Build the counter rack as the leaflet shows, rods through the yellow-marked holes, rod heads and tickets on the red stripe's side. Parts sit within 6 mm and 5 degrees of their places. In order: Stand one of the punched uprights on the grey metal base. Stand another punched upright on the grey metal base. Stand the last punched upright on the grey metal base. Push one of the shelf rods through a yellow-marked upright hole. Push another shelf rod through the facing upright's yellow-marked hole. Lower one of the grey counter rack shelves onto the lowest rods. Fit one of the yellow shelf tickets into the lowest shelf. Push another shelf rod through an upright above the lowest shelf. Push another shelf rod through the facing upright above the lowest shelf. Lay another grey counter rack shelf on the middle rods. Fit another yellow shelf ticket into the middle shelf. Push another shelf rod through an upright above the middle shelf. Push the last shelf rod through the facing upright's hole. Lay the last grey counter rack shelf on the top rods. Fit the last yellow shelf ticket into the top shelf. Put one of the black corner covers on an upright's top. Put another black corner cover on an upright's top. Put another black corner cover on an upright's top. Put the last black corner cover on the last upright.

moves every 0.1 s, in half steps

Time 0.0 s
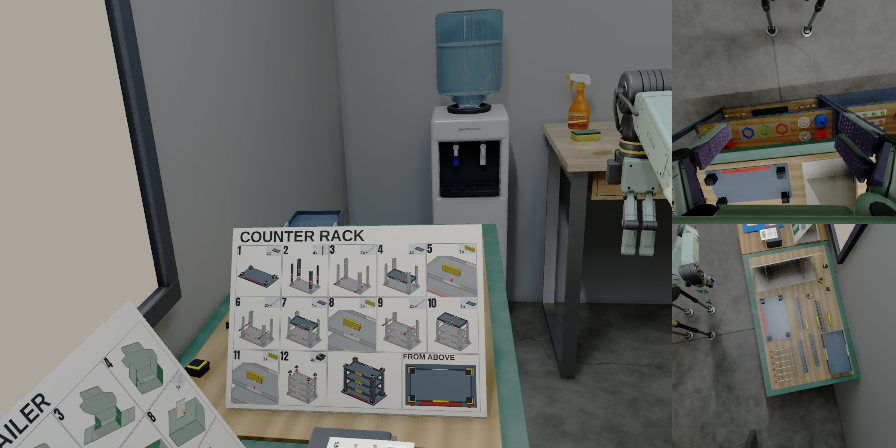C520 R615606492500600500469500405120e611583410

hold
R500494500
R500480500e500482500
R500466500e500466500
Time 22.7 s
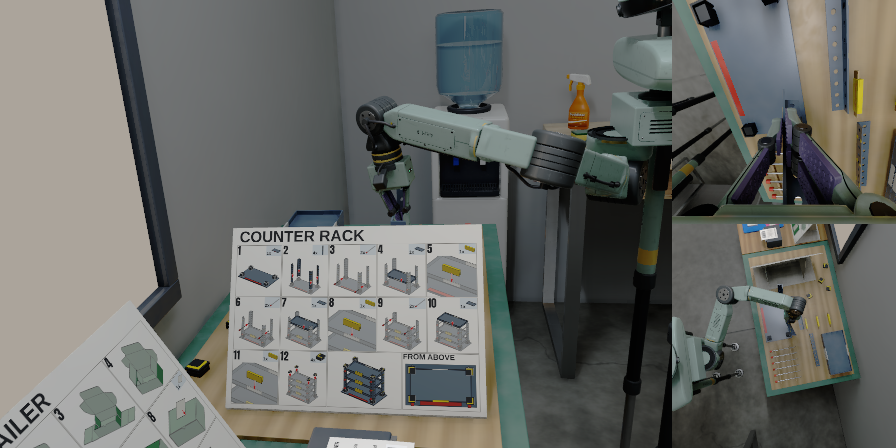C520 R527620568518598500410516540003e589576518

R618488520544498487500
R613504517540492499500
R609524519534484514500
R600538518528476526500
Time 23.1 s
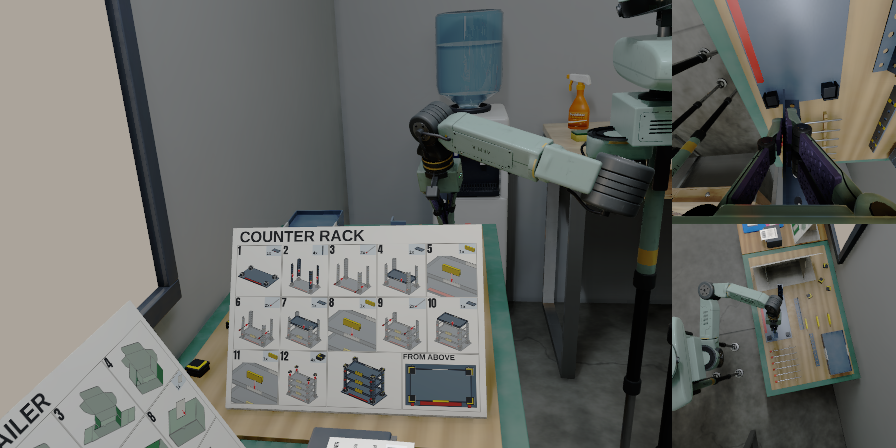C520 R554622573513594531407501536003e611584501

R588542516522474528500e639570438
R574536513519478525500
R547524509513486516500
R524512506507492508500
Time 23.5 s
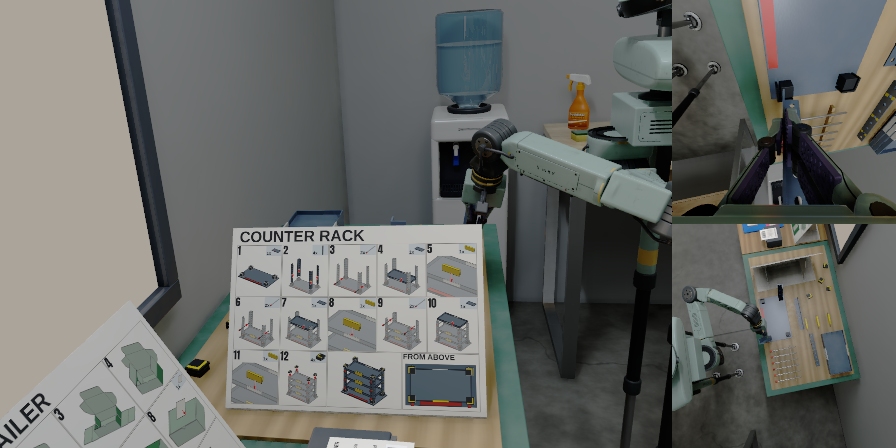C520 R567628575493591541404482523003e636597492

R510506503
hold
hold
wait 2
R500502500501500502500
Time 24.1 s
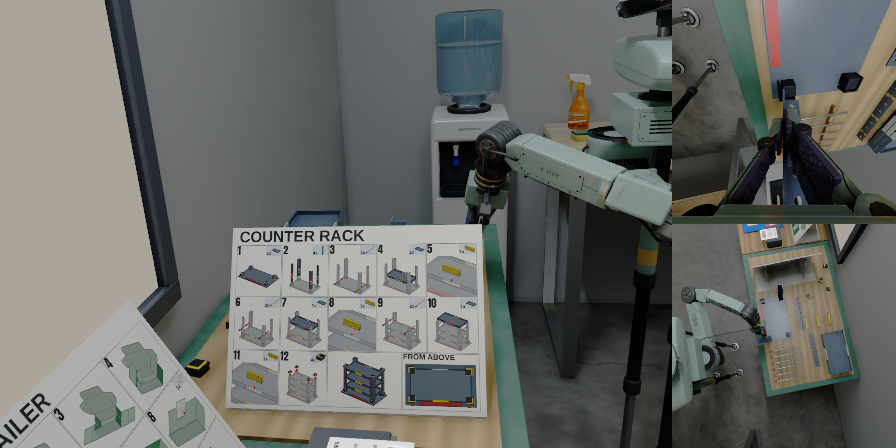C520 R568629575492590542404481521003e638598491

R498506501501498504500
R498508501
R500510500
R500508500498500501500
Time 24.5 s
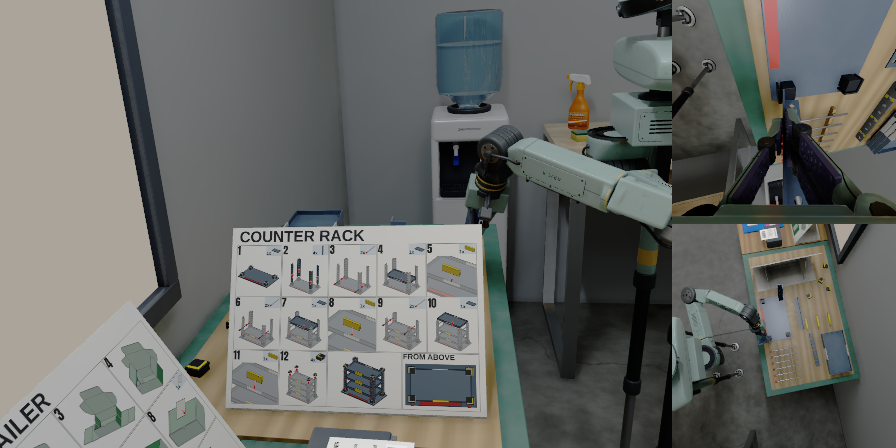C520 R568631576490590543404480520003e639599491

R503506501
R503504503
R505504502
R503502503
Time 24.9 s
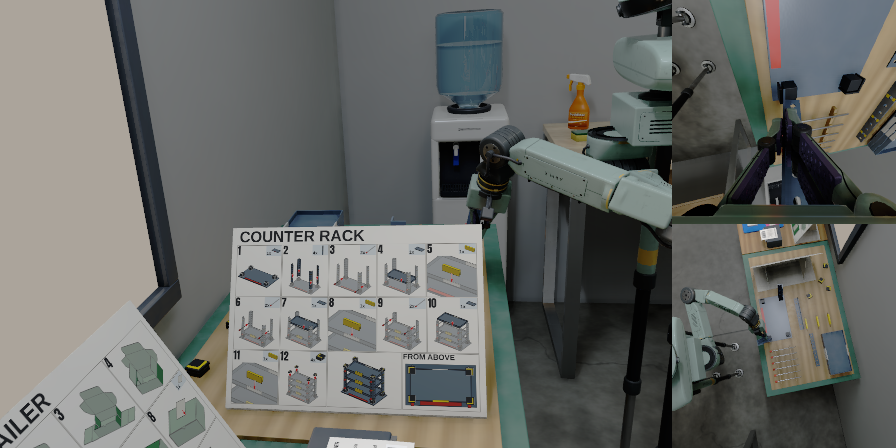C520 R569631576489590542404479520003e640599491

R504502505
R504502505
R503500503
R500500500505500496500
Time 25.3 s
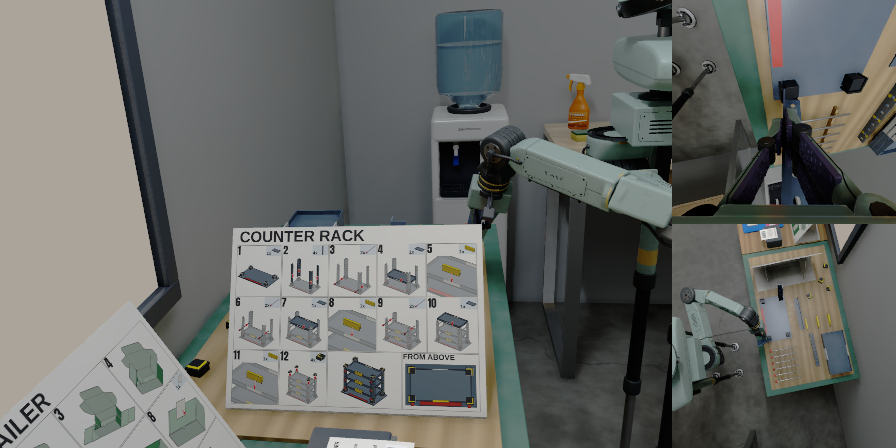C520 R569632577489590542404479520003e640599491

R494502496510500487500
R488504492513502480500
R486506491515502479500
R486508491513500480500
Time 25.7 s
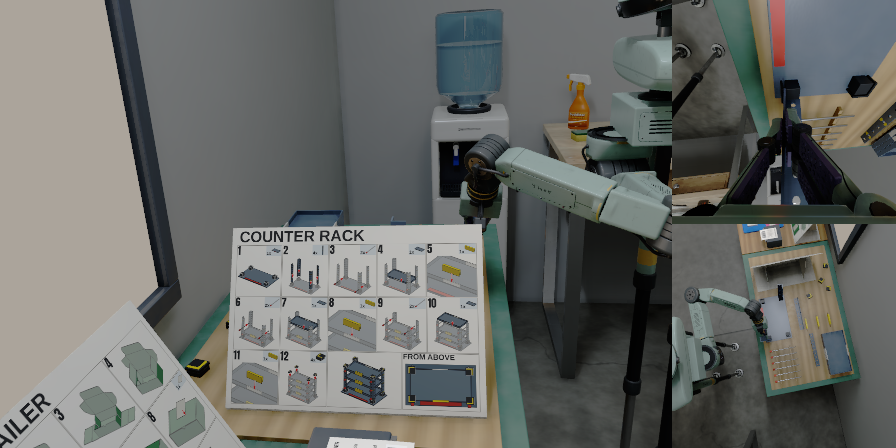C520 R567633575502586551402491519003e636602491

R486510491513498480500
R489508494509500486500
R494502496504500494500
R499500498
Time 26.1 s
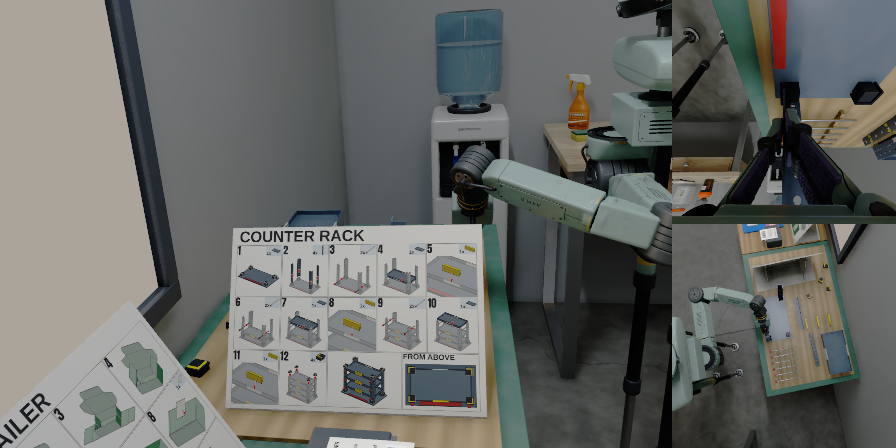C520 R565634574510582556402499519003e632605492

hold
R500500500500500500500
R500502500
R500506500
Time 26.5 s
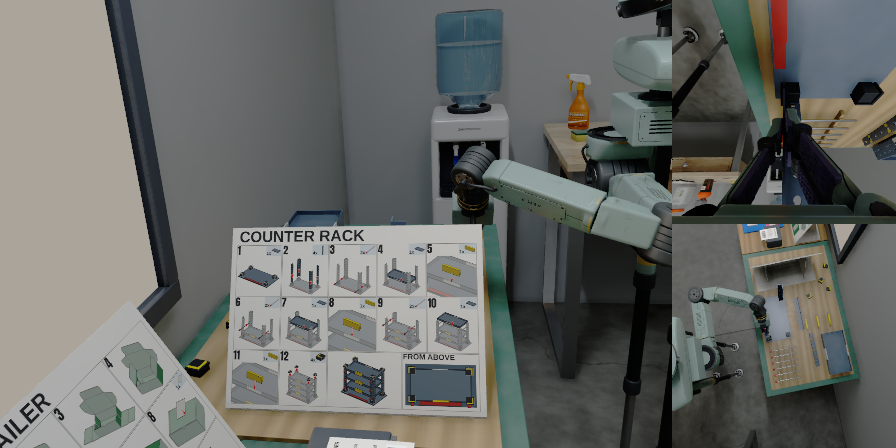C520 R565634574509582556402499519003e633606492

R500510500
R499510498
R499510498
R499512498
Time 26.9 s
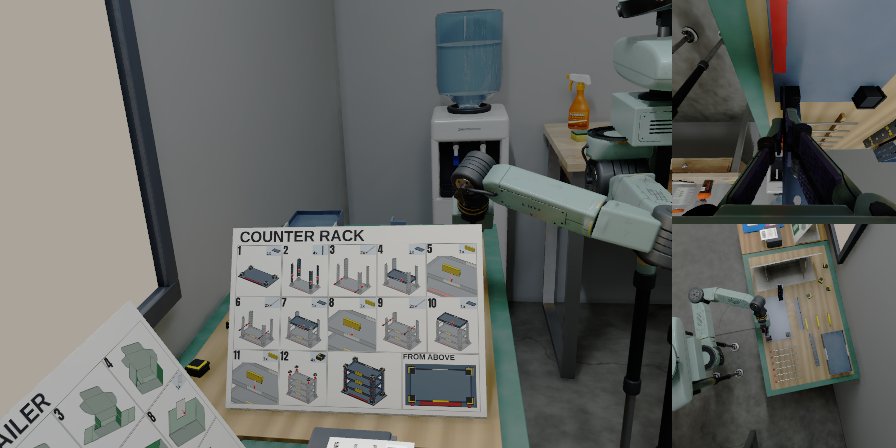C520 R565637574509582556402499519003e633607491

R500512500
R500510500
R500508500
hold
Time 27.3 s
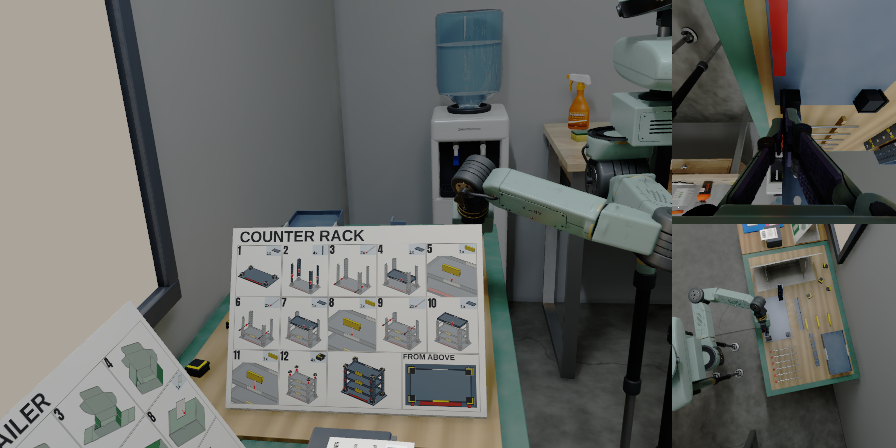C520 R565638573509582556402498519003e633608491

hold
R500500500500500500500
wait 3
R500500500500500500514
R500500500500500500510
hold
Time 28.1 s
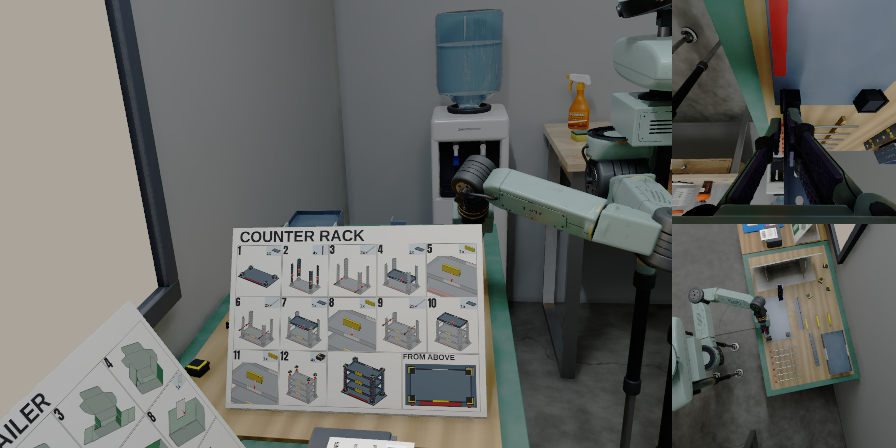C520 R565638573509582557402498519011e634608491

hold
R499496498
R496480484497500499500
R489466472494500500500
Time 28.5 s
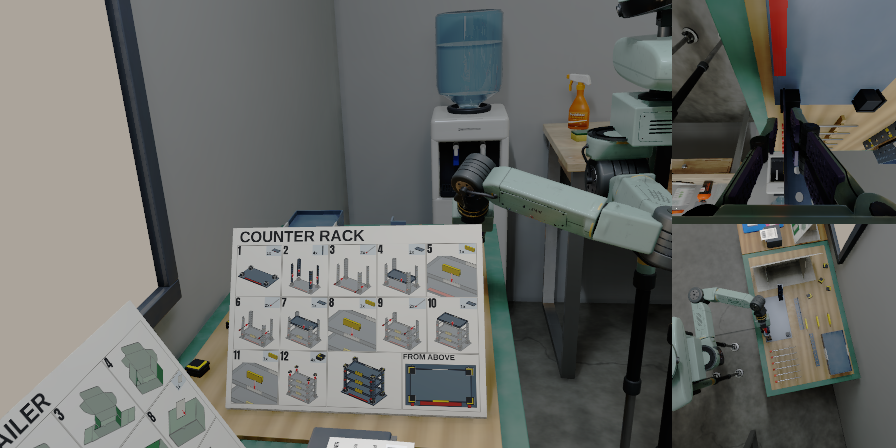C520 R564637572510582556402499519016e634606491

R471466466484500504500
R447476465470500506508
R419494466450500509500
R399510467434500512500
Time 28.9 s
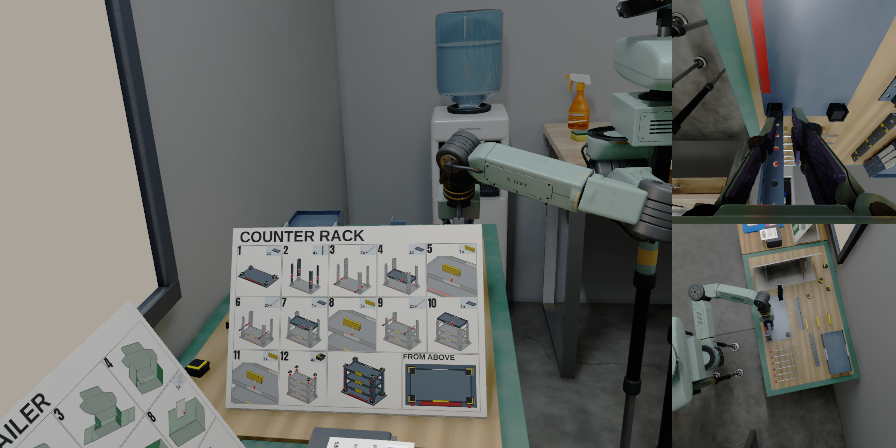C520 R556631565507591542402499519019e625592494

R386516468424500515500
R383516467422500516500e390410581
R381514466421500517500e382452586
R379514467419500518500e379476596
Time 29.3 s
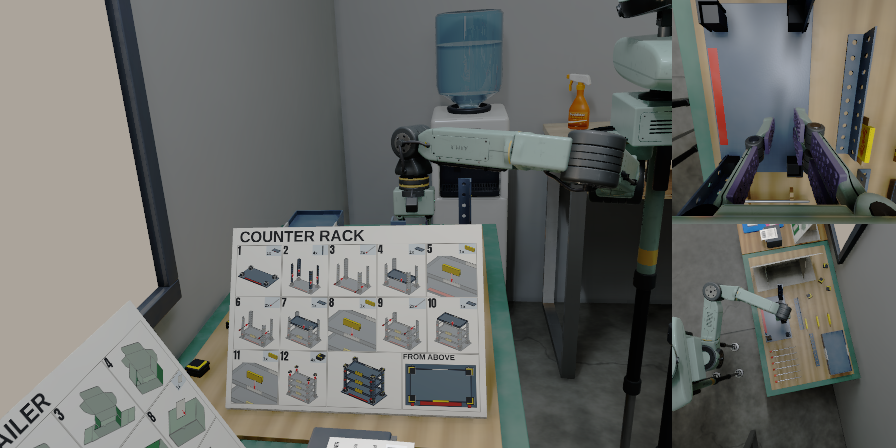C520 R528635557497598480402501519024e600575511

R380514469419500519500e388480607
R387510470423500518500
R400506476431502517500
R416506480445502513500
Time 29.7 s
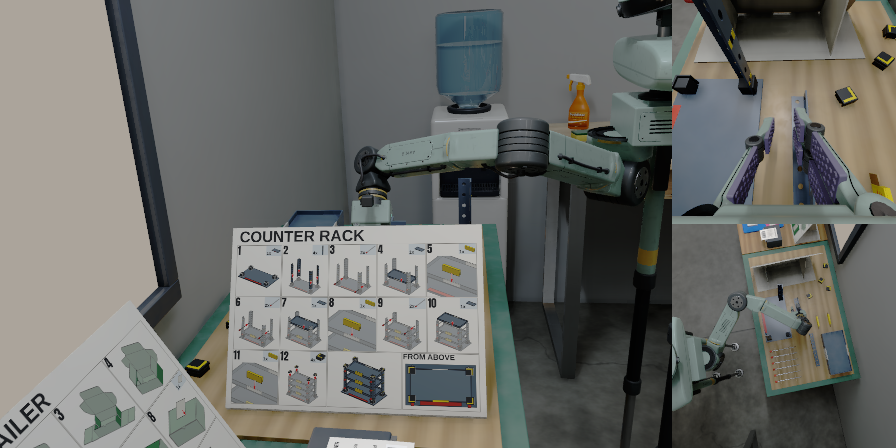C520 R504637550488572431402501519024e577573534

R445504487463502510500
R472502494479502506500
R490502497
R497502497
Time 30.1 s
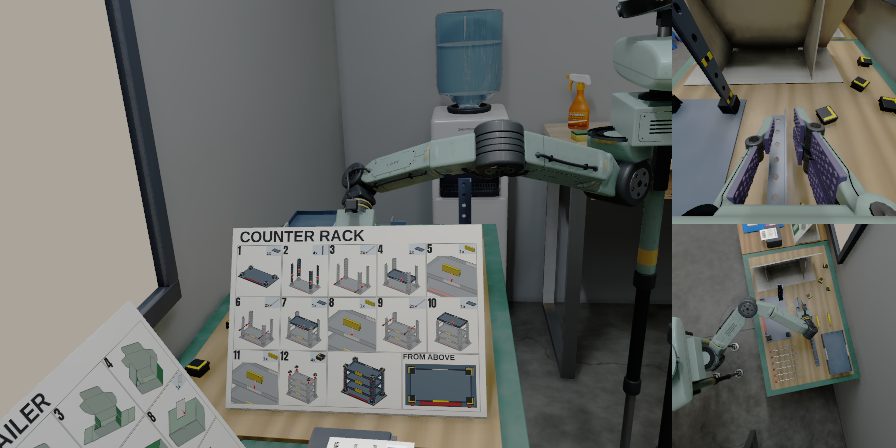C520 R496638549485558420402500519024e571575542

hold
hold
hold
R498520501500500500490
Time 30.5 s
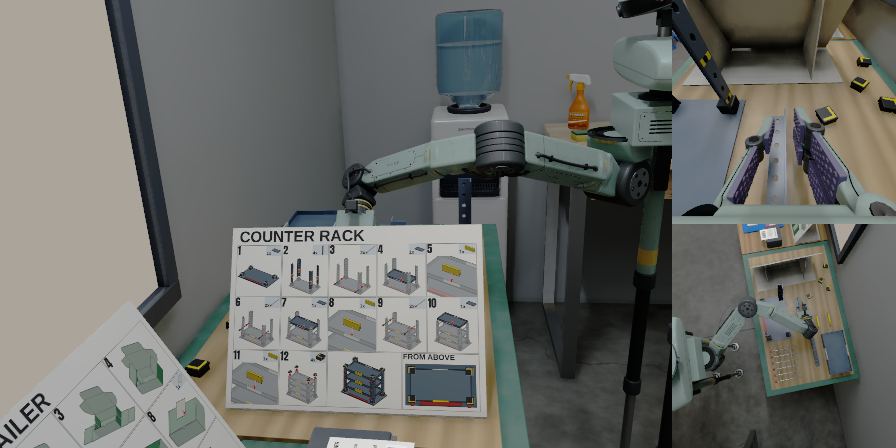C520 R496638548484557420402500519024e572575542

R498538501
R497544499500498500500
R497542499
R498534501
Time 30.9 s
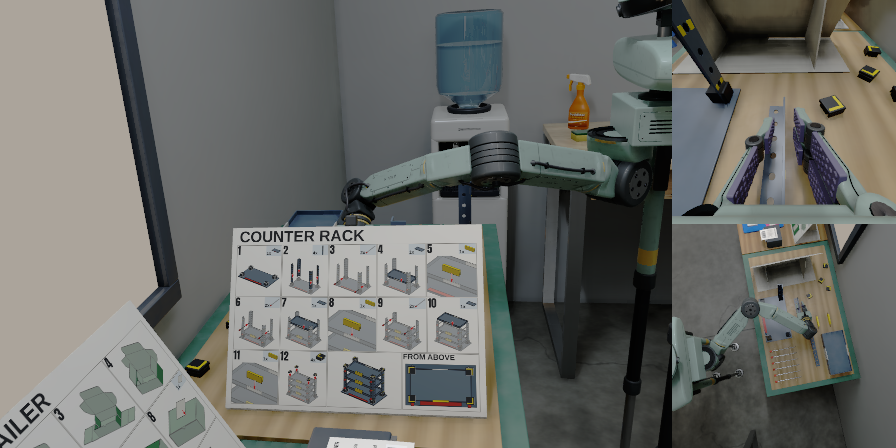C520 R495648548485557420402500518024e569580542

R500526500
R500516500
R500510500
hold
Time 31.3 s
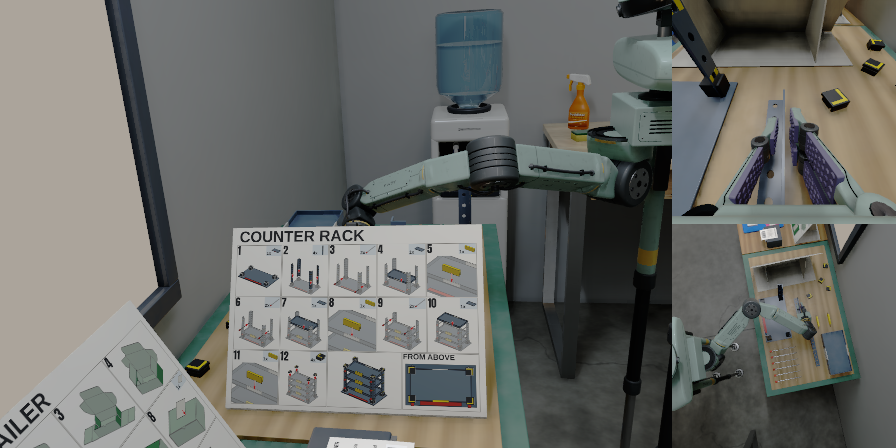C520 R495651548485557420402500518014e569583542

hold
R500500500500500500486
hold
hold
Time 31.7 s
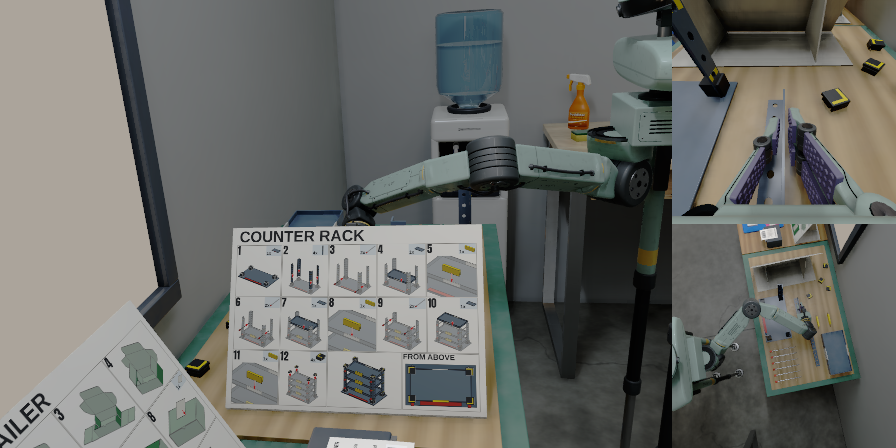C520 R495651548485557420402500518007e568583542

hold
hold
hold
hold
hold
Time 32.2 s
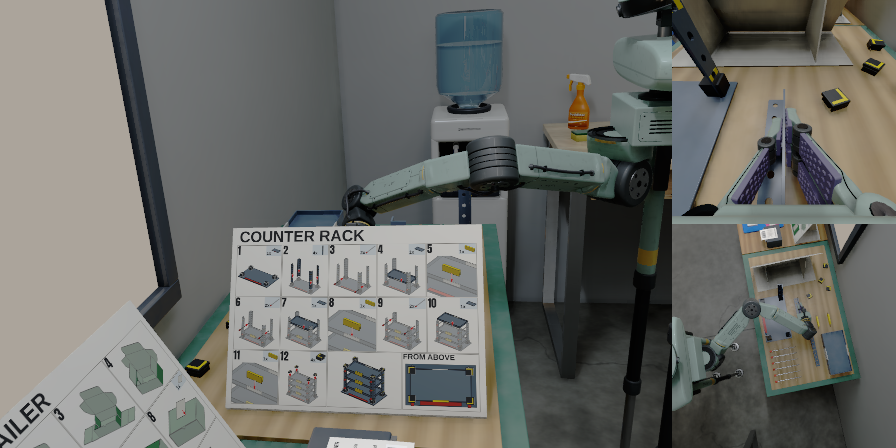C520 R495651548485557420402500518003e568583542

R503474501502500499500
R504448505506498498500
R510436515520496492500
R520438529535492486500
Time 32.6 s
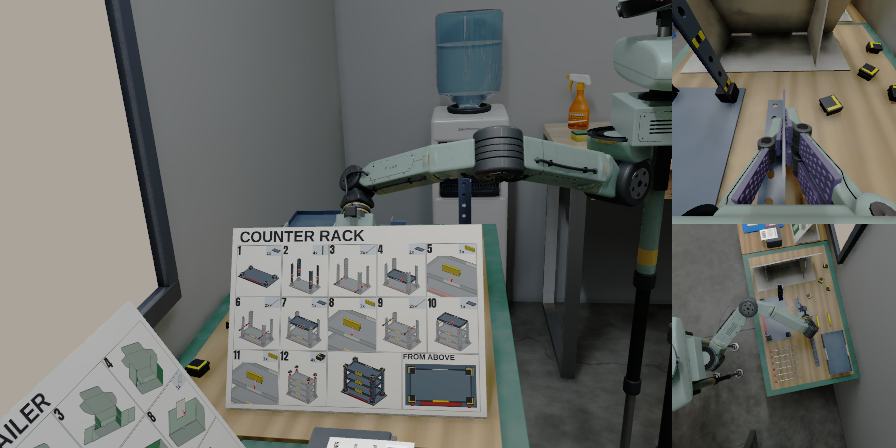C520 R497640551489566426401502517003e571578541

R538444545552490479500
R553446563569488472500
R565454571575488472500
R572460577577488471500
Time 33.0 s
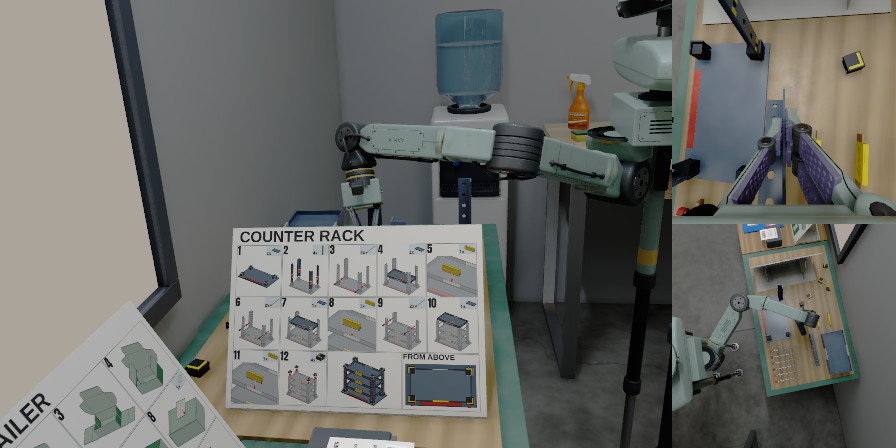C520 R509629565508594467402513513003e577574533

R575470580579488472500
R572480577578490475500e530542441
R561500566572492480500e534542441
R546514555561492486500
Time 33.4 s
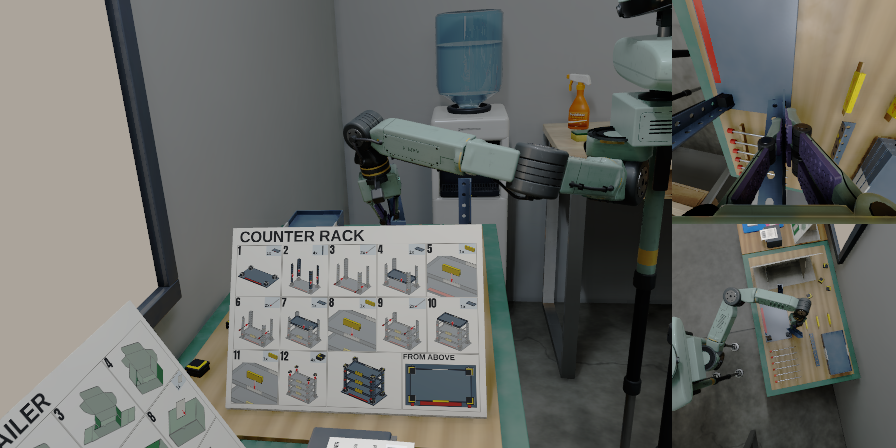C520 R522626578522597514403520515003e583582521

R528518536545494493500
R515514520526496496500
R507508508512498497500
R503502503
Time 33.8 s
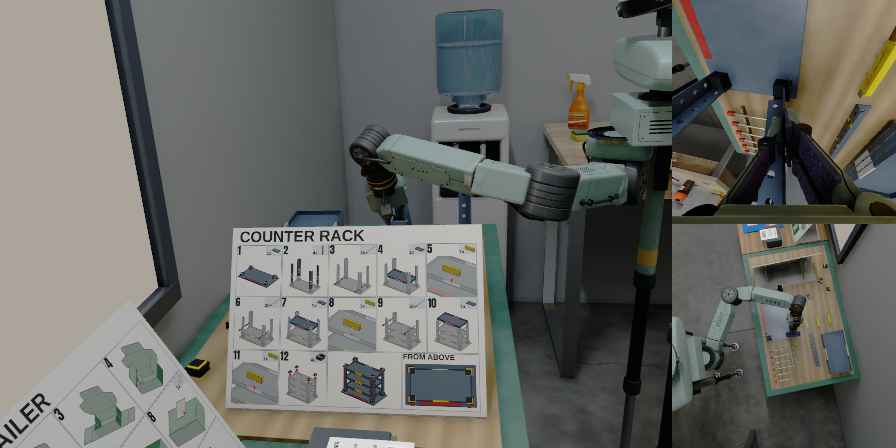C520 R526629584524590536403520517003e587590515

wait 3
R500502500
R501508502
R503512501501500502500
R502512499
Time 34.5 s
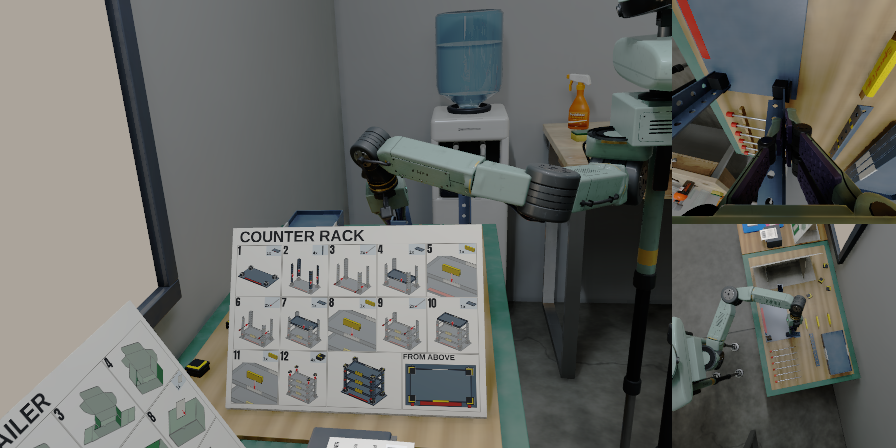C520 R526631584524590536403519517003e587591515

R500510500
R497506503
R497506503
R497506503
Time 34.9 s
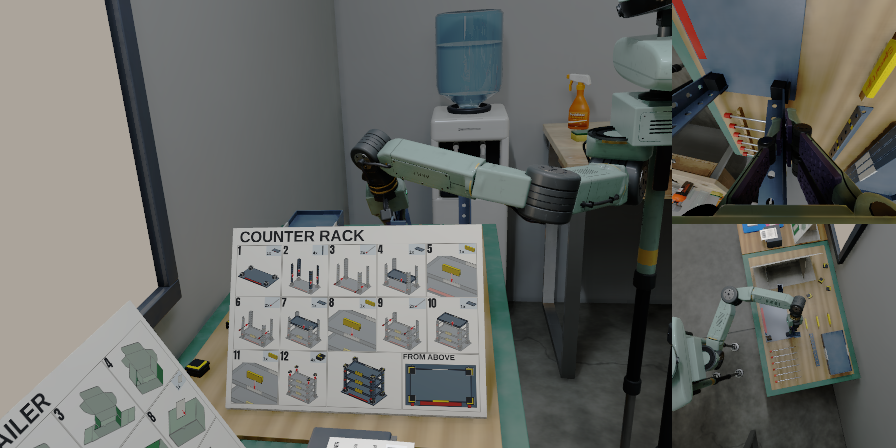C520 R526632584524590536403519517003e587591515

R498504505
R498502505
R498502505
R498500505
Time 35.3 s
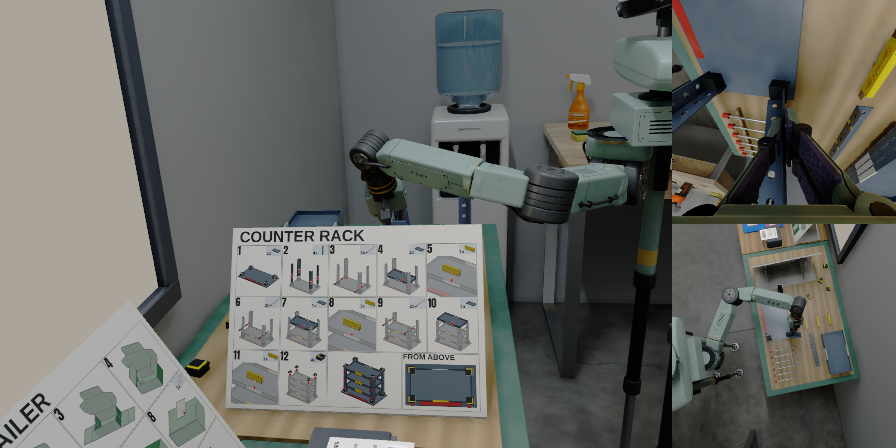C520 R525632585524590536403519517003e586591515

R500502500507500501500
R504504494514500507500
R506506489520498513500
R507506486523498514500
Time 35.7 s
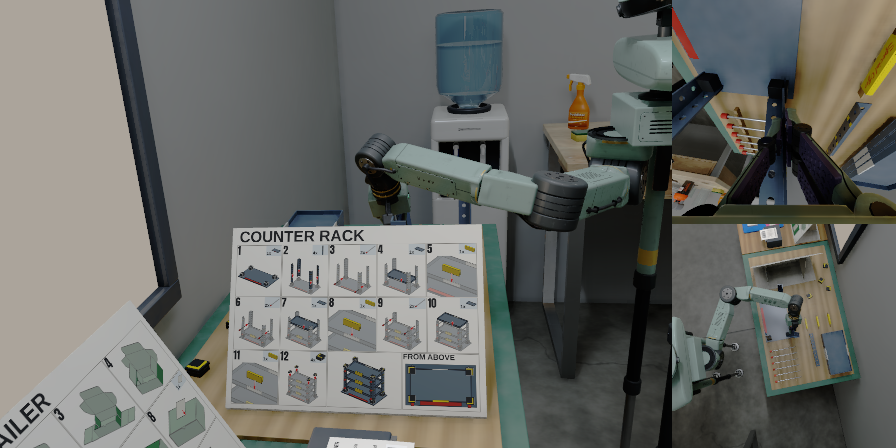C520 R526633584519588543402513518003e590595511

R507506486523500514500
R509508486521502515500
R506508489515502511500
R502504495507500506500
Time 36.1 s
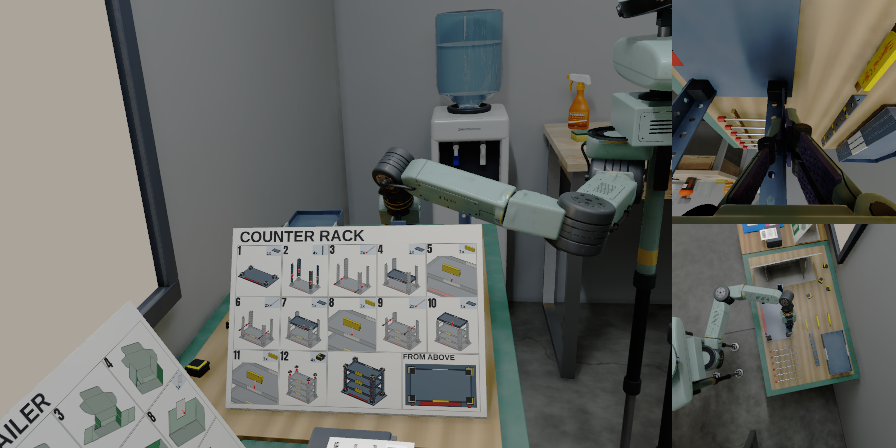C520 R528634581511583555402501519003e599603504

hold
hold
R499500498
R499504498
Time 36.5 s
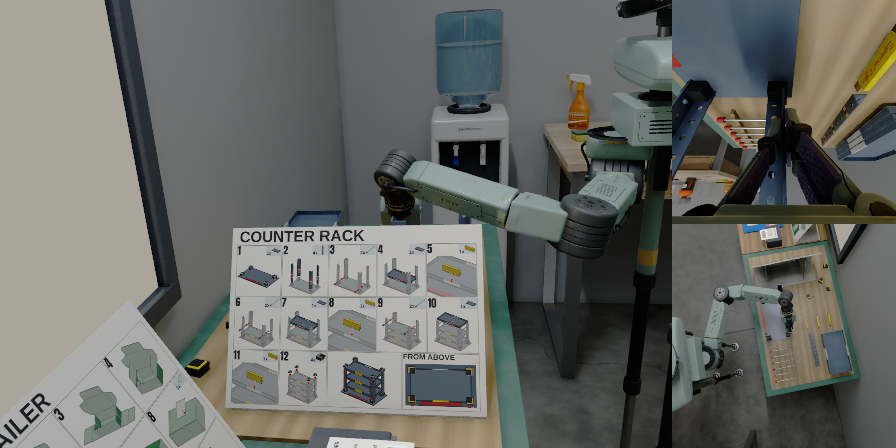C520 R528634581510582556402500518003e599603504

R500510500
R500512500
R502512499
R502514499
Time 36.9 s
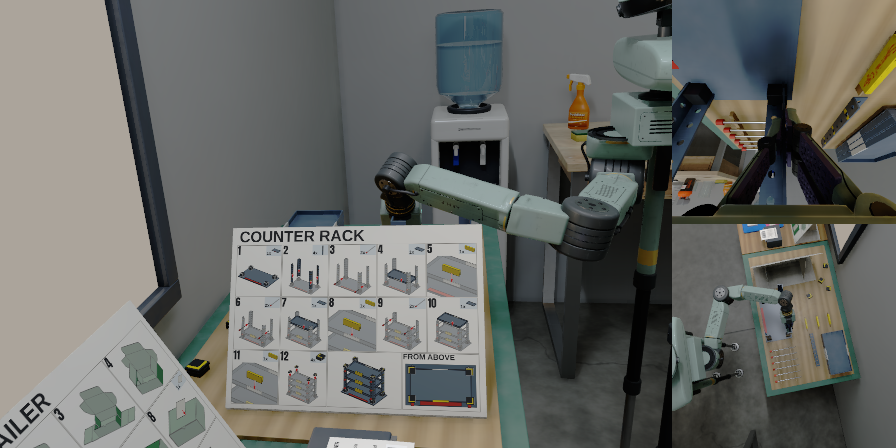C520 R528636581510582557402499518003e600605504

R500514500
R500514500
R500512500
R501508502
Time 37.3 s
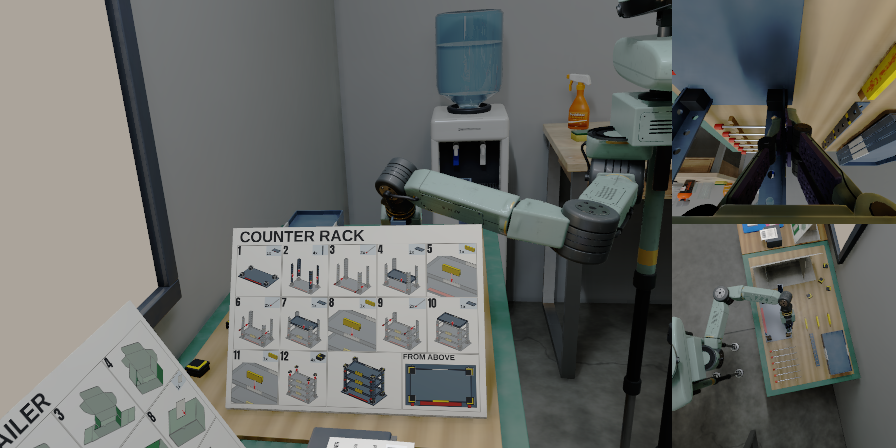C520 R528639581510582557402499518003e600606503

R501506502
hold
R500500500500500500500
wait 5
R501500502500502500514
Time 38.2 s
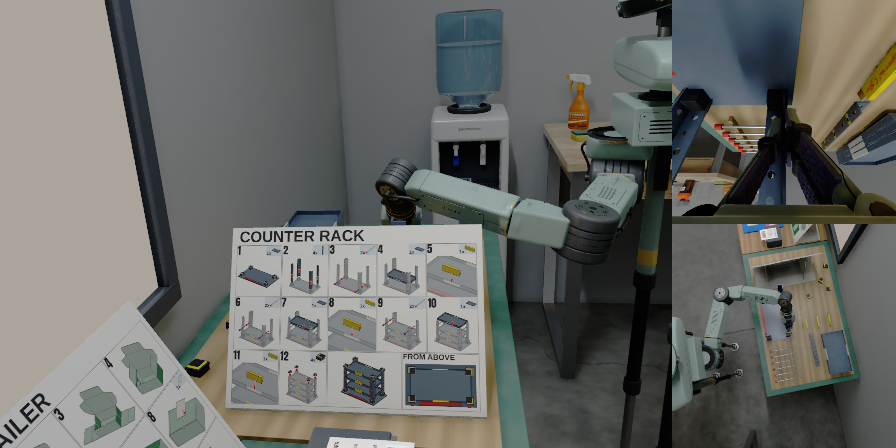C520 R528639581510582557402499518003e600606503

R501500502500502500510
hold
hold
R499496496
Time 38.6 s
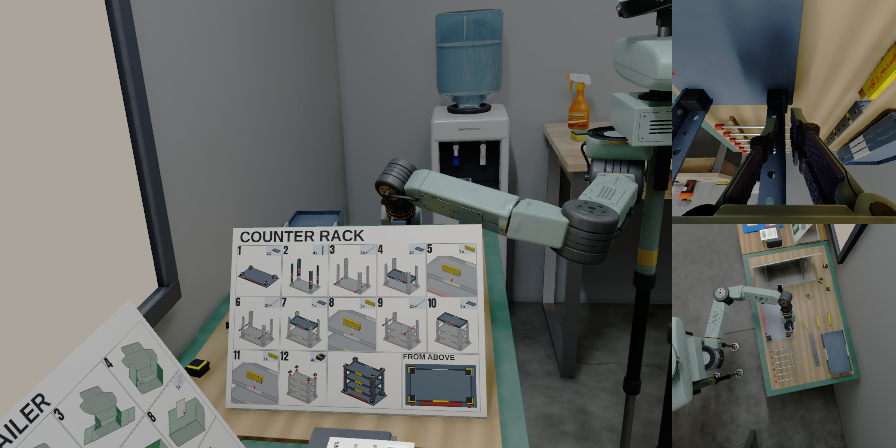C520 R528639581510582557402499519016e600606503

R496476484
R489458472497502503500
R473448470494512513500
R454446477492526523508
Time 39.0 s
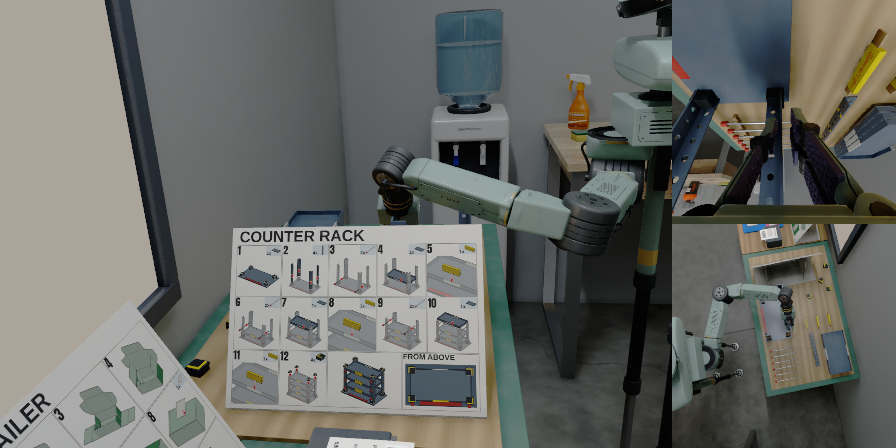C520 R525631576509583555403495523016e599601504

R436450491489540537500
R427454506487550548500
R438462527487554555500
R454470546491556558500
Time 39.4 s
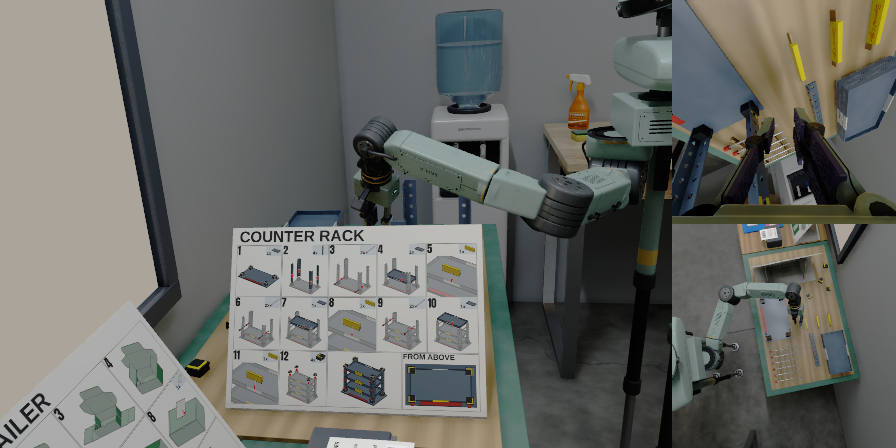C520 R512621577498589546423469556024e590595511

R471476561495556558500
R483480569497556557500
R486482577498560559500
R485484575498558559500
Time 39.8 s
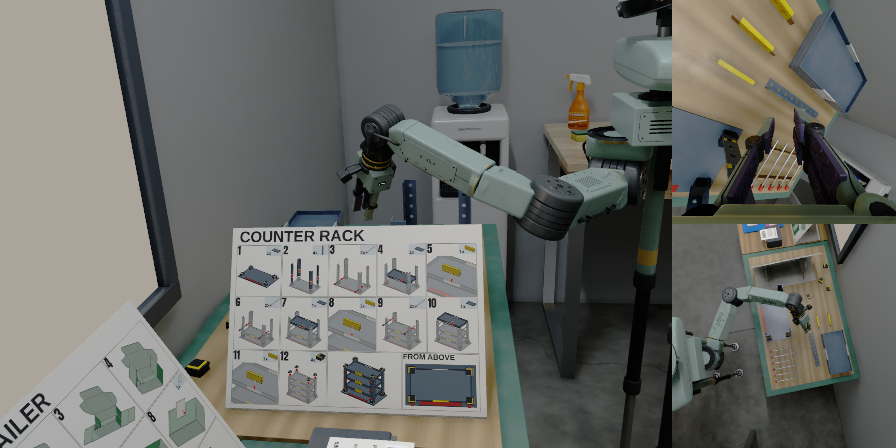C520 R507616589482587547464450579024e587598514

R487486574500560558500
R490492571501558556500
R491504568504560552500
R496520564506564547500
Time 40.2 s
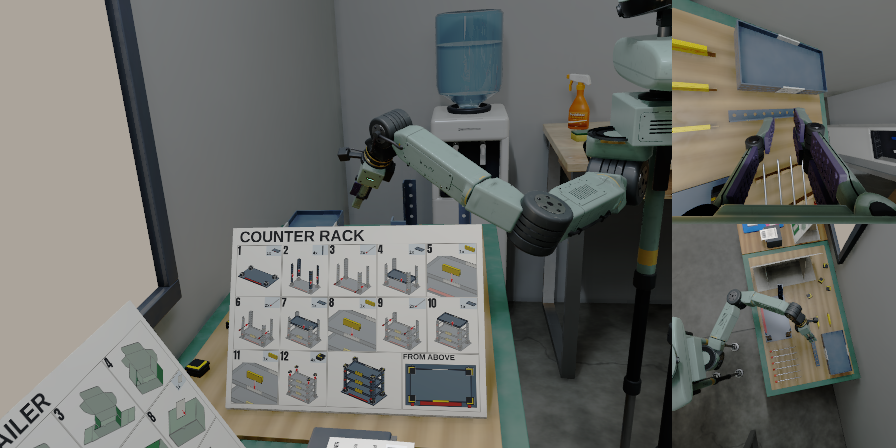C520 R504614605470576557525448582024e583607517

R500534558506566543500
R502544558508570542500
R503550555508570542500
R503552555508572542500
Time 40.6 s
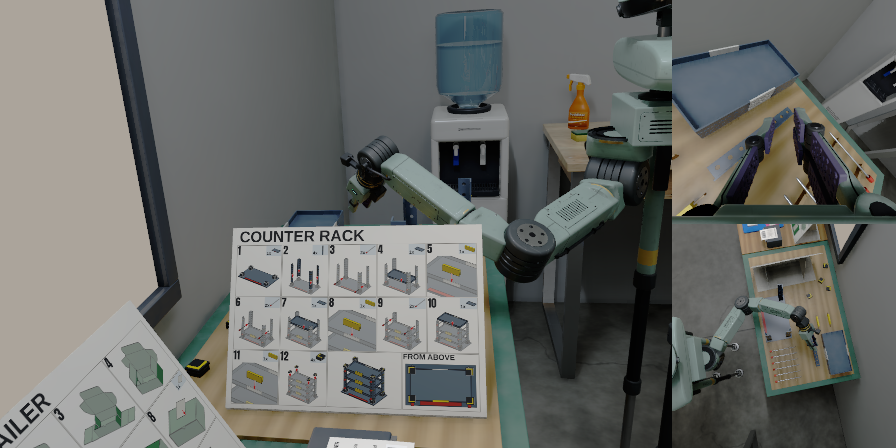C520 R504623620484563576581465547024e579623524

R502550553507570540500
R504552552507570538500
R504548548506562536500
R502536538506550530500
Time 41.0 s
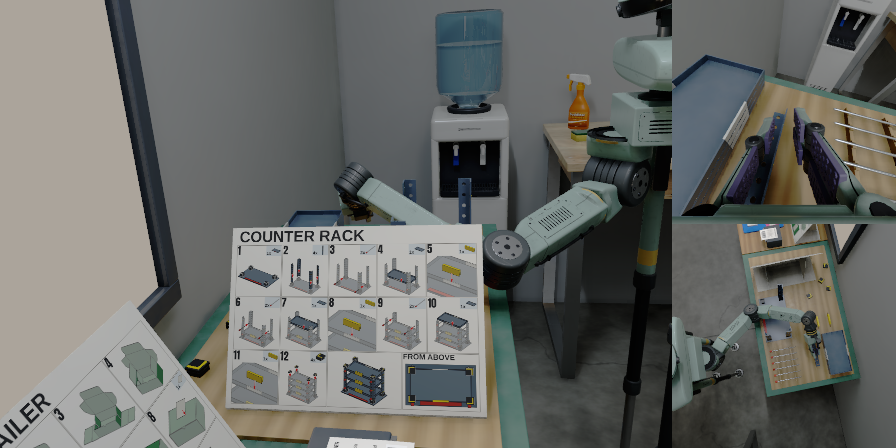C520 R504634631507558581599490498024e572631537

R503524525504532520500
R501514513502518510500
R501506504500508504500
hold
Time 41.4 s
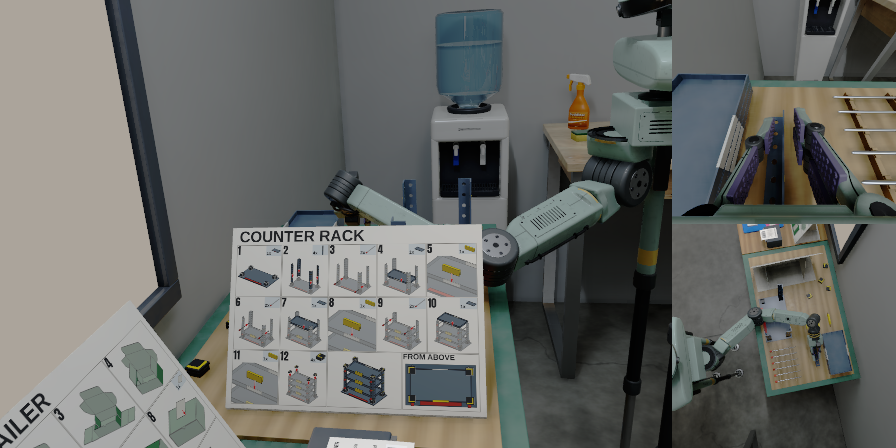C520 R505638635516557581598500481024e569632542

hold
hold
hold
R498518501500500500490
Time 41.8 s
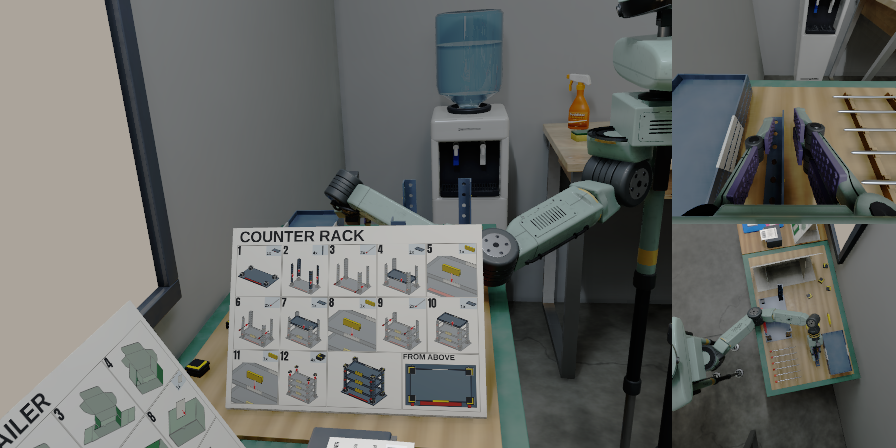C520 R505638635515558580598500481024e569632542

R499536498
R499544496
R499540496
R499532498500498500500
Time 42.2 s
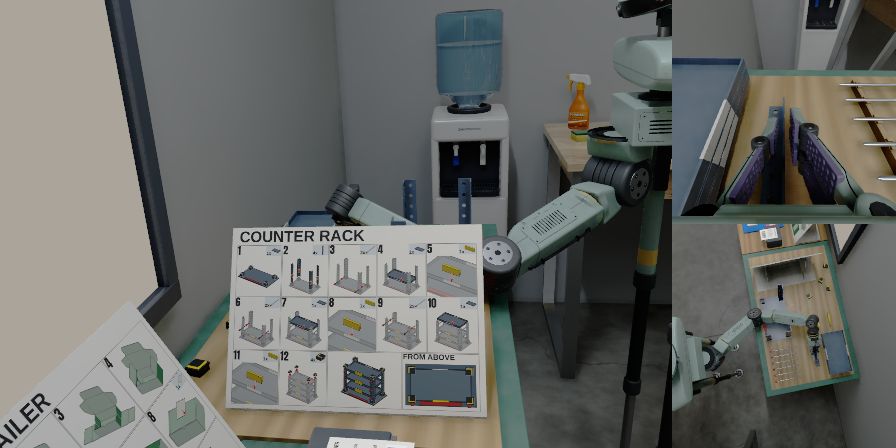C520 R505647634515557580598500481014e571636542

R500526500
R500518500
R500510500
hold
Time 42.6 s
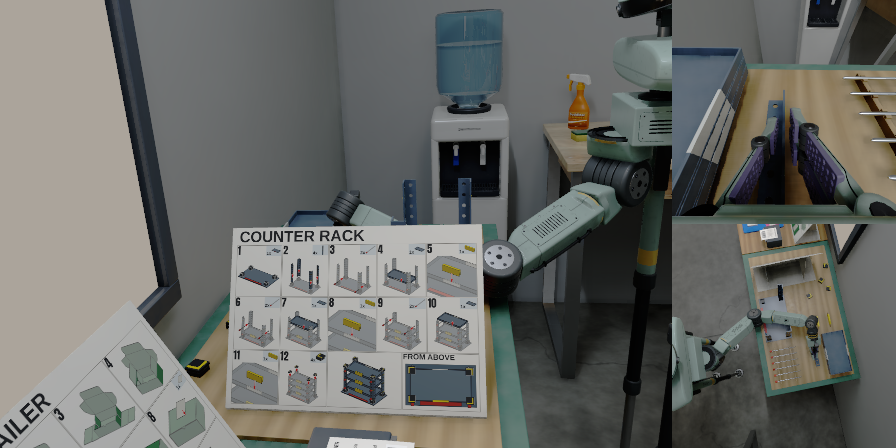C520 R505650634515557581598500482014e571638542

hold
R500500500500500500486
hold
hold
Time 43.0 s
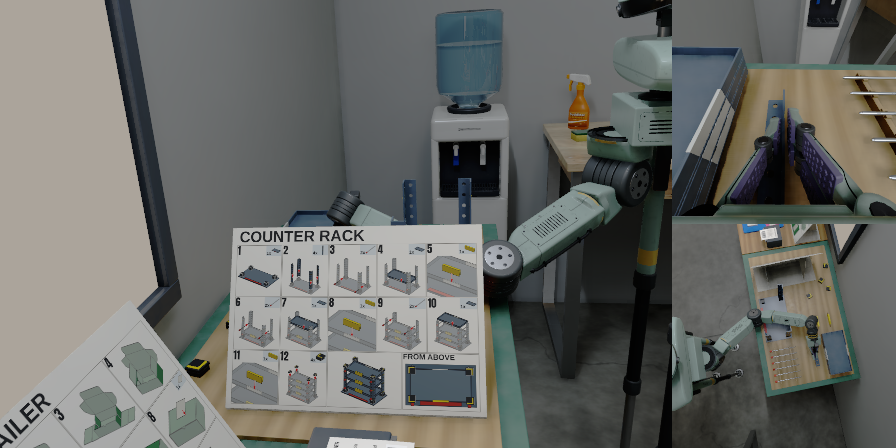C520 R505650634515557581598500482005e572638542

hold
hold
hold
R499476498
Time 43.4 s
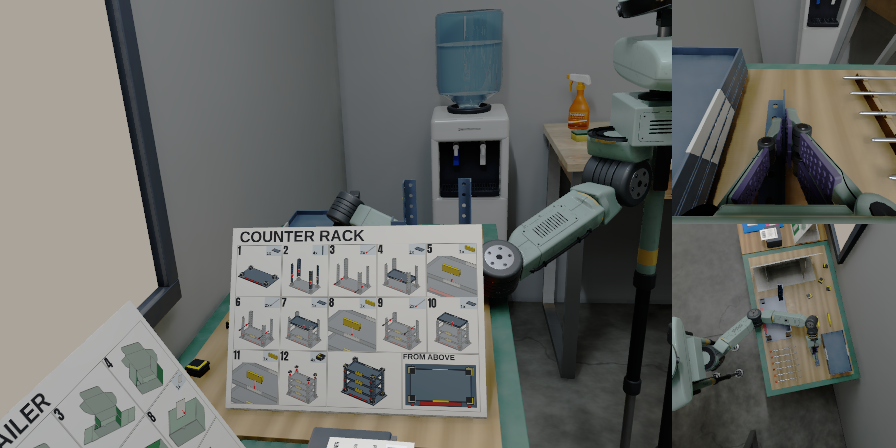C520 R505650634515557581598500482003e572638542

R497450497499500503500
R490428496493500505500
R483418494487498510500
R471408488480496515500
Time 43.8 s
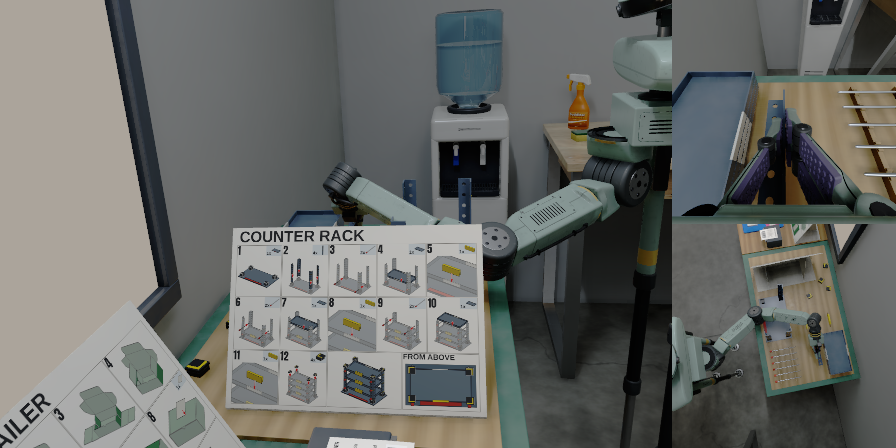C520 R502634633511564576598504483003e568628542

R464400484473494519500
R456398481468494523500
R451402479465494525500
R445408477460492529500
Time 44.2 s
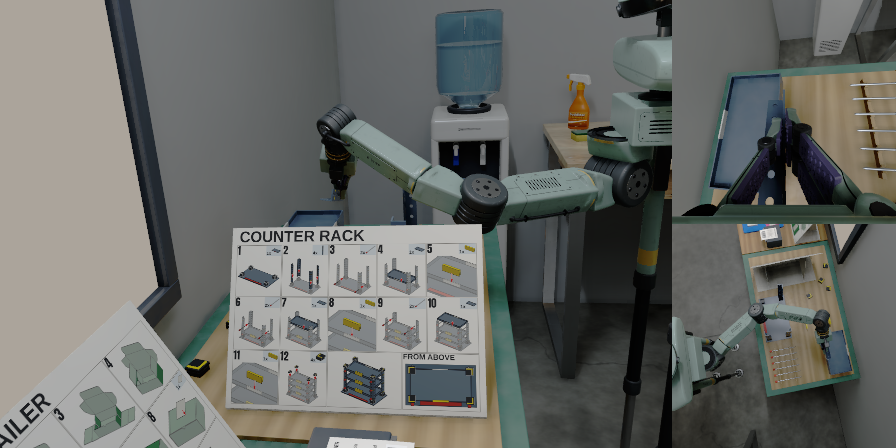C520 R491612628496581559597517484003e563604546

R438414475455490533500
R435428472454490536500
R435446472455492533500
R448466478464492528500
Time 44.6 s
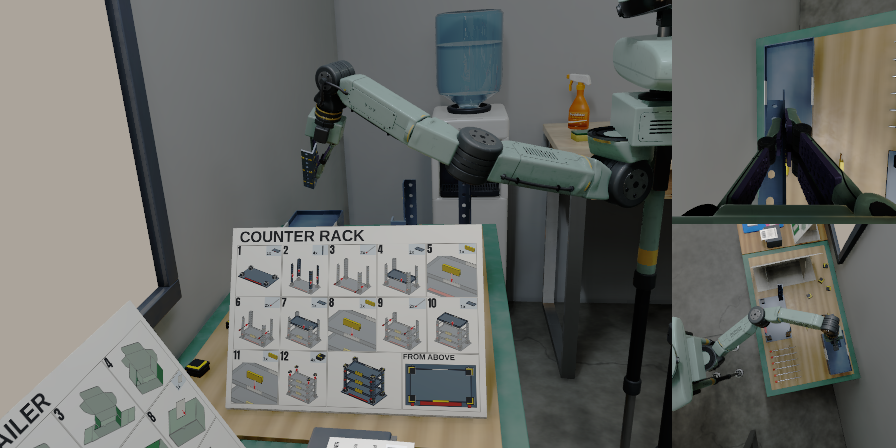C520 R478598623472592529592534482003e563582558

R466482486475494519500
R482494492487498510500
R492500497495500504500
R499500498
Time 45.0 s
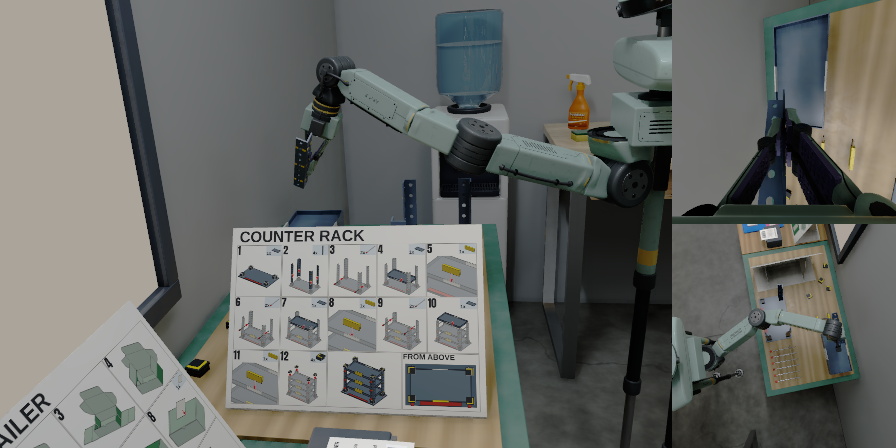C520 R475596621466592521590538480003e563578562

hold
hold
B497503500
B492507500
